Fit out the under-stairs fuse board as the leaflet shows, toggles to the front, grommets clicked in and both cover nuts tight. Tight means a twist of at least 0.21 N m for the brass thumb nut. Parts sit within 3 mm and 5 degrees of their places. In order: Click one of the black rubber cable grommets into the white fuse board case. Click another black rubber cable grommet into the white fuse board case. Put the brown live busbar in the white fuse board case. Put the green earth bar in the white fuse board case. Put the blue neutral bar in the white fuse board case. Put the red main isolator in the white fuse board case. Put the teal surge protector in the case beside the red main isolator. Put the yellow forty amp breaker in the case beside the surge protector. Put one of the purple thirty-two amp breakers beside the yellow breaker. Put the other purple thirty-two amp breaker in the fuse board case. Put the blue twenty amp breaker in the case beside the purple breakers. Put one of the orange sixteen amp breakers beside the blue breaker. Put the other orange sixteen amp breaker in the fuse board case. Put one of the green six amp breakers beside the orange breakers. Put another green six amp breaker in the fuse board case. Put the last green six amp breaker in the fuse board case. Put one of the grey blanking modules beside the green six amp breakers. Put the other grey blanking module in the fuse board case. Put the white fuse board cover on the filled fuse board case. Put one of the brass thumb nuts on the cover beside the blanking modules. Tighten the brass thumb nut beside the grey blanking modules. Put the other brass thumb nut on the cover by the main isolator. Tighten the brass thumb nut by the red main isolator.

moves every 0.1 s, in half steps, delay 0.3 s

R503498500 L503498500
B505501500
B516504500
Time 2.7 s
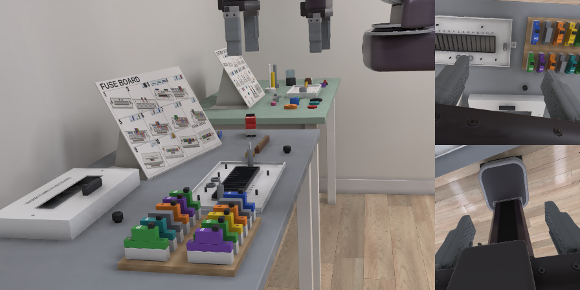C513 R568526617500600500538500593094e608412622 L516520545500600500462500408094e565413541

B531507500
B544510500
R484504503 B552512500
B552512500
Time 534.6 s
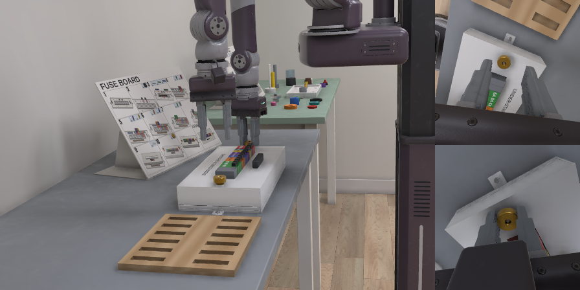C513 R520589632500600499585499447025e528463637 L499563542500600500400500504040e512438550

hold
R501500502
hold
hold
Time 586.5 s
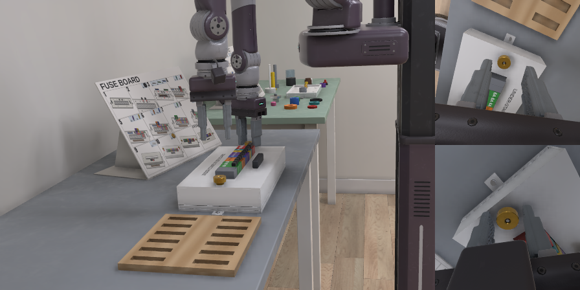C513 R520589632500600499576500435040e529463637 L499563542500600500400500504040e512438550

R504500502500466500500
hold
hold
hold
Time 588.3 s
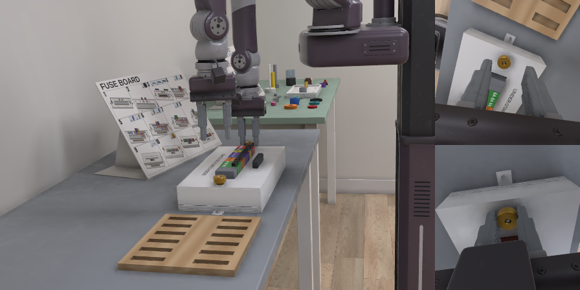C513 R520589632500600499598500479026e528463637 L499563542500600500400500504040e512438550

hold
hold
hold
hold
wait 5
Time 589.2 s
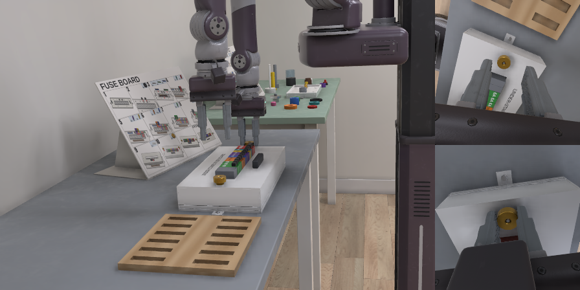C513 R520589632500600499598500479026e528463637 L498563542500600500400500504040e512438550

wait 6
R503498503500508500500
R503498503500536500500
R503498503500566500500
R503500500500580500504
R503500500500582500500
R504500502500582500500
R504498502500582500500
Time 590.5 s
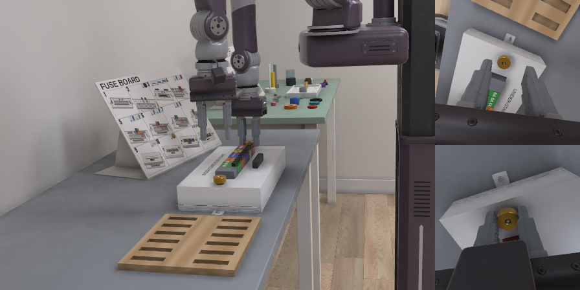C513 R520589632500600500590500456028e528463637 L499563542500600500400500504040e512438550

R504498502500580500504
R503498500500582500504
R501498502500582500500
R503498500500582500504
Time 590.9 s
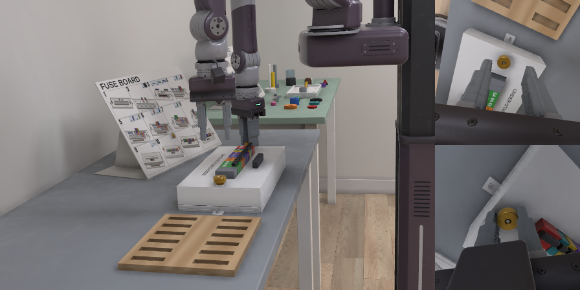C513 R520589632500600500549500413027e528463637 L498564542500600500400500504040e512438550

R503498500500582500500
R501500502500580500504
R504500502499580498500
R504500502499580498504
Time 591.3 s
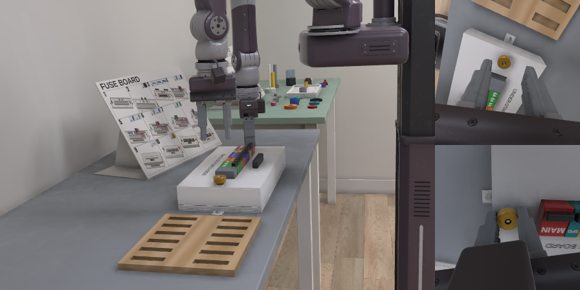C513 R520589632500600500483500401026e528462637 L499563542500600500400500504040e512438550

R503498503500580500500
R503498503500582500500
R503498503500580500504
R504500502500580500500
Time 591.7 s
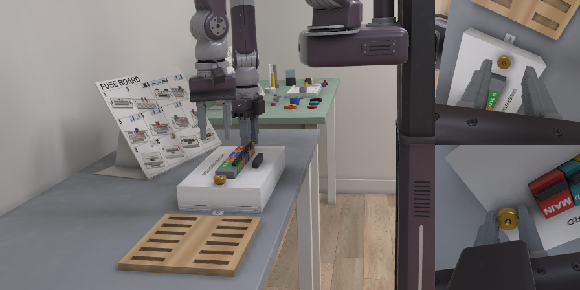C513 R520589632501600499437500422027e527462637 L499563542500600500400500504040e512438550

R504500502500582500504
R504500502500582500500
R504498502500574500500
R503498503500544500500
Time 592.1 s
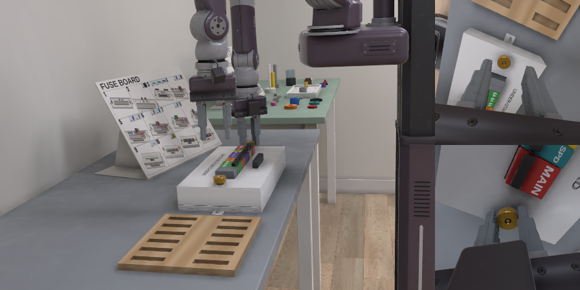C513 R520589632500600499404500471028e527462637 L499563542500600500400500504040e512438550

R504498502500516500504
hold
hold
hold
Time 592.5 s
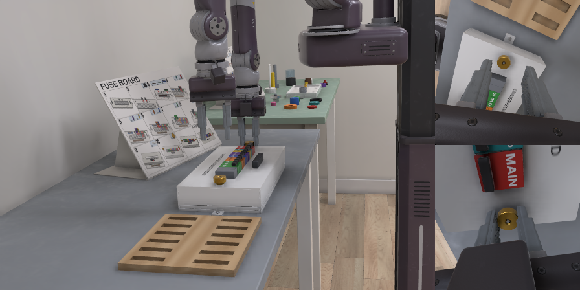C513 R520589632500600499402500520026e528462637 L498563542500600500400500504040e512438550

hold
R504498502500500500514
hold
hold
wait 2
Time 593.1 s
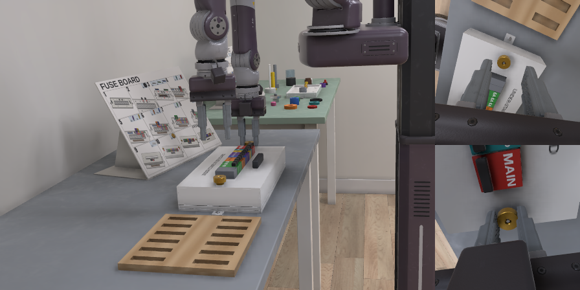C513 R520589632500600499402500521040e528462637 L499563542500600500400500504040e512438550

R501500502
hold
hold
hold
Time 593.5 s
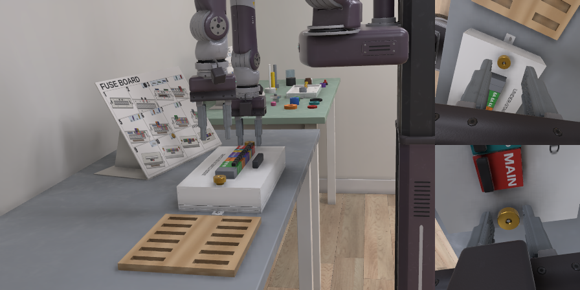C513 R520589632500600499402500521040e528462637 L499563542500600500400500504040e512438550

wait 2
R503498503500494500500
R503498503500472500500
R503498503498450501500
R503500500498438501500
R503498500501436502500
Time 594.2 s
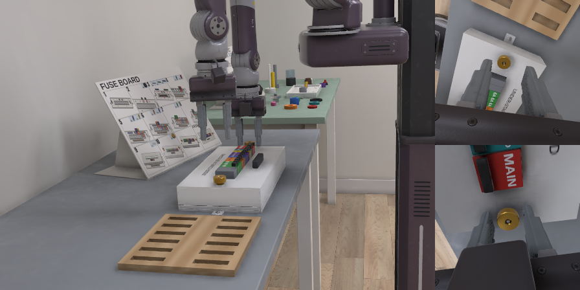C513 R520589632500600499402500519040e527462637 L499563542500600500400500504040e512438550

R503498500501436502500
R501498502498436501500
R501500502498438501500
R503500503500438500500
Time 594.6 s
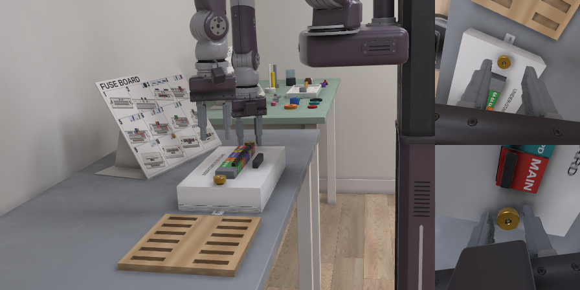C513 R520589632500600499402500479040e528462637 L499563542500600500400500504040e512438550

R503498503501436502500
R503498503501438502500
R503498500500438500500
R503498500500436500500
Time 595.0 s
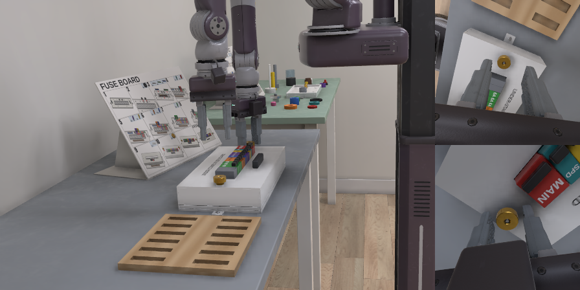C513 R520589632500600499426500433040e528463637 L499563542500600500400500504040e512438550

R501500502498436501500
R501500502498438501500
R504498502500438500500
R504498502500438500500
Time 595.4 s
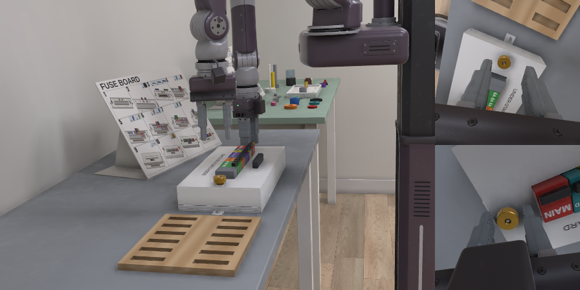C513 R520589632500600500459500409040e528462637 L499563542500600500400500504040e512438550

R504498502498438501500
R501498502498438501500
R501498502501438502500
R503500503501438502500
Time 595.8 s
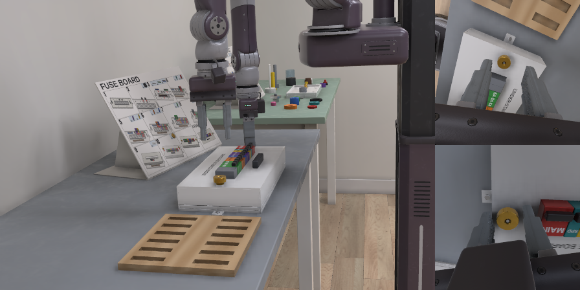C513 R520589632500600499505499400040e528462637 L499563542500600500400500504040e512438550

R504500502500438500500
R503498500498438501500
R503498500498438501500
R501498502500438500500
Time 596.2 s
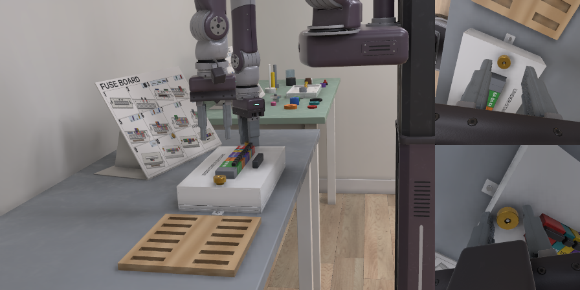C513 R520589632500600500549500413040e528463637 L499563542500600500400500504040e512438550

R503498503500438500500
R503500503500438500500
R501500502498444501500
R504500502500466500500
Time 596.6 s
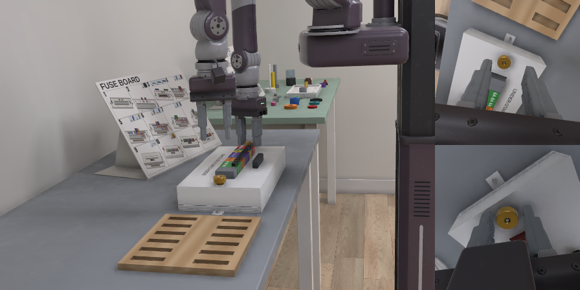C513 R520589632500600499583499444040e528462637 L499563542500600500400500504040e512438550

hold
hold
hold
hold
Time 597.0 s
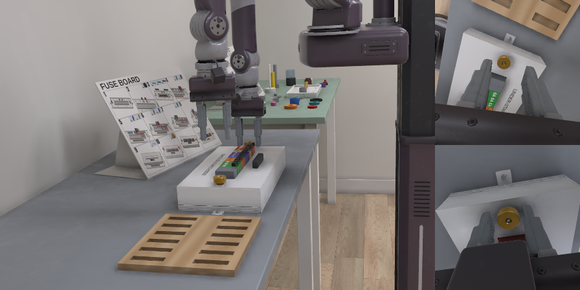C513 R520589632500600499598499478040e528463637 L499563542500600500400500504040e512438550

hold
hold
R501498502498500501494
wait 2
R504498502500500500494
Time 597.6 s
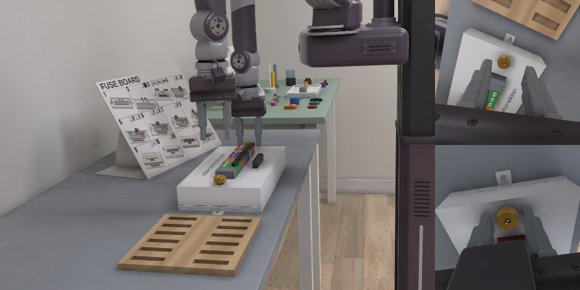C513 R520589632500600499598499479040e528463637 L499563542500600500400500504040e512438550

hold
R504500502500500500494
hold
hold
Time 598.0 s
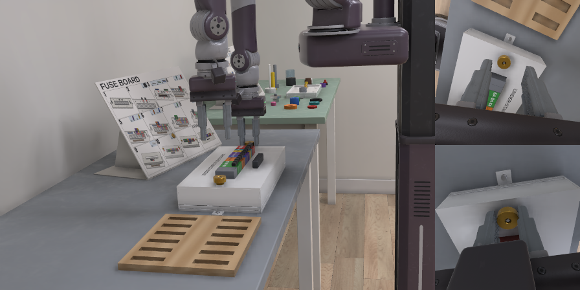C513 R520589632500600499598499479028e529462638 L499563542500600500400500504040e512438550

hold
R504498502500500500494
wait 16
R501498502500508500500
R501498502500536500500
R503500503500566500500
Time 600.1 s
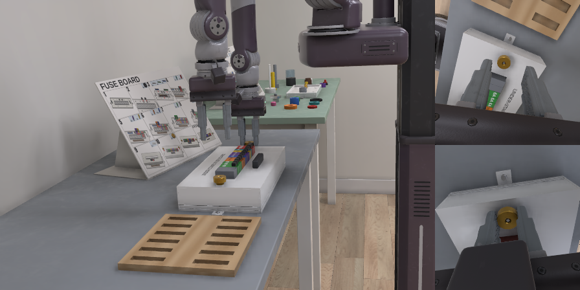C513 R520589632500600499598500479026e529462638 L498563542500600500400500504040e512438550

R503500503500576500504
R504500502500558500500
R504498502500540500500
R504498502500530500500
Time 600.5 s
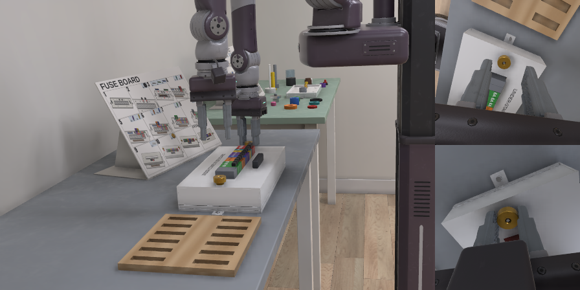C513 R520589632500600499587499450028e528462637 L499563542500600500400500504040e512438550

R503498500500528500500
R503500500500526500500
R504500502500526500500
R504498502499526498504
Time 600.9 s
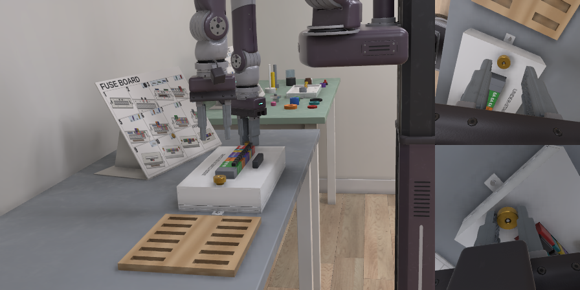C513 R520589632500600499568499427027e529462637 L498564542500600500400500504040e512438550

R504498502499526498500
R503498503500532500500
R503500503500554500500
R501500502500572500504
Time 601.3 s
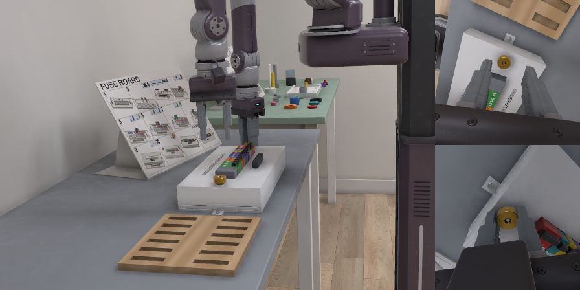C513 R520589632500600499553499415026e528462637 L498563542500600500400500504040e512438550

R501500502500576500500
R503498503500558500504
R504498502500538500500
R504498502500528500504
